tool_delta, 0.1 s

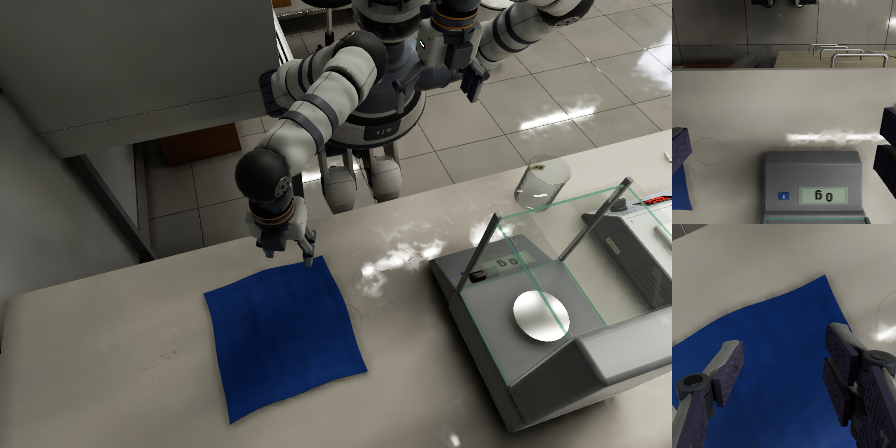R -87 653 386, 4 99 10, 100 -3 -9, 58. L 168 506 599, 0 100 0, 96 0 29, 120. Camera 768, -1 83 56, 100 1 0

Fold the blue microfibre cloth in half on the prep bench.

R503531527498503512472 L500500500
